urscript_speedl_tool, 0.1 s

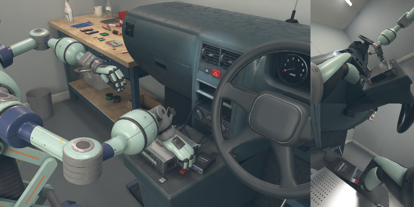R 94 684 769, 11 99 13, 72 1 -69, 0, tips 15 37 123, 17 53 124, 6 45 64, -10 43 57. L -172 538 1103, 50 79 -36, -64 61 46, 0, tips 14 -45 123, 22 -52 126, 4 -50 125, -12 -51 122. Camera 713, -1 49 87, 100 2 0

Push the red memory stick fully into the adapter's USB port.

speedl(in_tool([0.000, 0.000, 0.000, 0.00, 0.00, 0.00]), a=5) # right
rq_move(255) # right
set_thumb([0.000, 0.000, 0.000]) # right
set_index([0.000, 0.000, 0.000]) # right
set_middle([0.000, 0.000, 0.000]) # right
set_ring([0.000, 0.000, 0.000]) # right
speedl(in_tool([0.000, 0.000, 0.000, 0.00, 0.00, 0.00]), a=5) # left
rq_move(255) # left
set_thumb([0.000, 0.000, 0.000]) # left
set_index([0.000, 0.000, 0.000]) # left
set_middle([0.000, 0.000, 0.000]) # left
set_ring([0.000, 0.000, 0.000]) # left
